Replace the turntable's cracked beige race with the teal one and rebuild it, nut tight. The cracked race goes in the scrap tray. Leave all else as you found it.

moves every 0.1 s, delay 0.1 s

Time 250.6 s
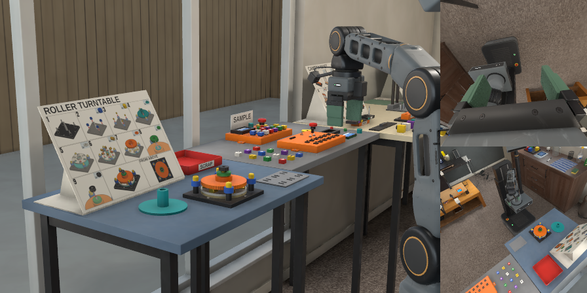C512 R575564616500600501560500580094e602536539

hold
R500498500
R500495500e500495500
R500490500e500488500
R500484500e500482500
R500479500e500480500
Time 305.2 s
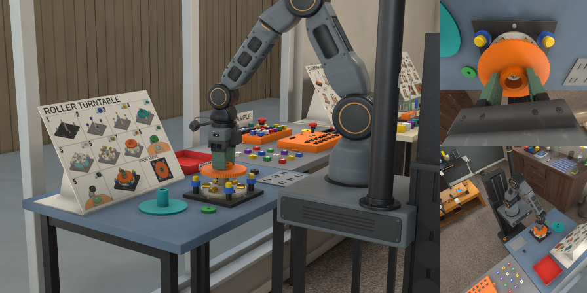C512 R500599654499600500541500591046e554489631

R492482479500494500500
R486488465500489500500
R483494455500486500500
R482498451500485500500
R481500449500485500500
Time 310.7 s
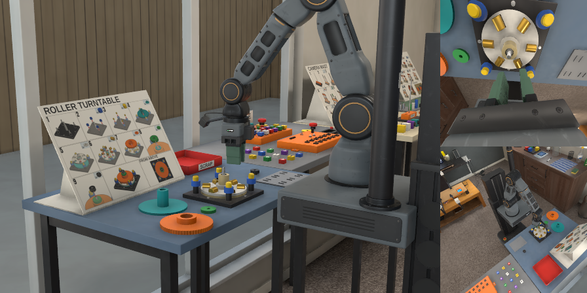C512 R510600653500600500521500598024e560486629

R504538502500487500500
R501536501500495500500
R501525500
R501515500
R500510500500500500476
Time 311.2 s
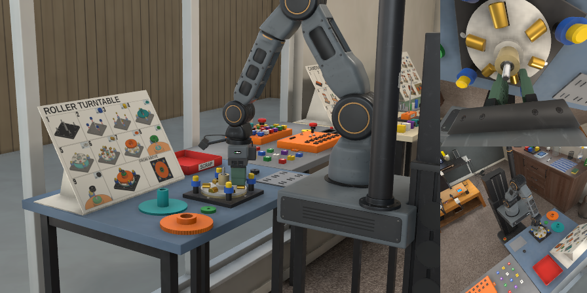C512 R511615653500600500509500600024e549492635

R500506500
R500503500
hold
hold
hold
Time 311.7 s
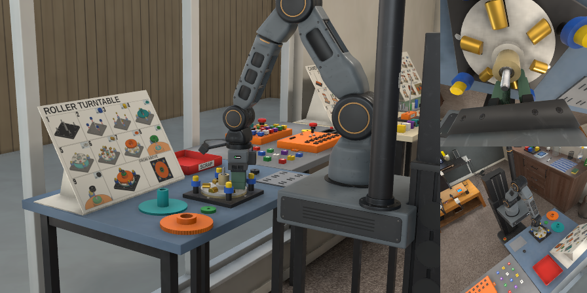C512 R511617653500600500509500600016e548493635

hold
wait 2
R500492500
R500482500
R501474500
R502470502
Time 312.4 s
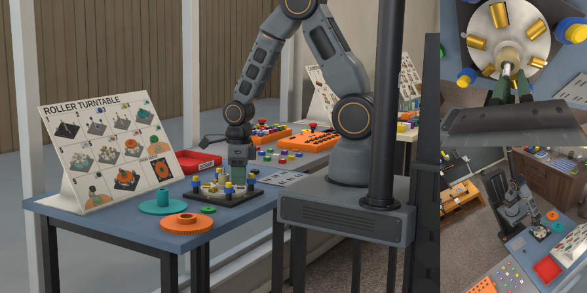C512 R511610653499600500509500600016e553490633

R507474509500503500500
R515481518500505500500
R525490528500508499500
R532495536500511499500
R535499540500512500500
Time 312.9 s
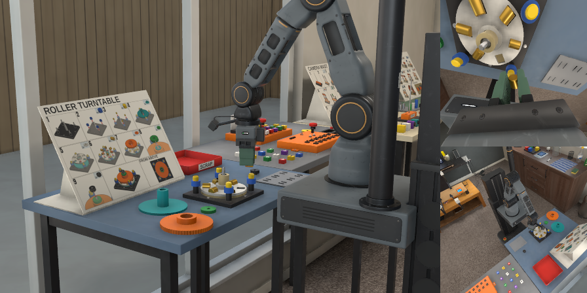C512 R521602664500600500521500598016e563486633

R536500541501512500500
R536500541501511499500
R536500541501511499500
R535500541500512499500
R535501541500512500500
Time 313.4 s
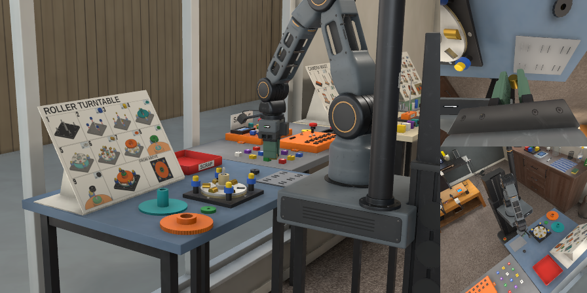C512 R540601686499600500541501591016e569487641

R536504540501512500500
R535507539501511499500
R529516533501509499500
R521526525500507499500
R512527514500504500500
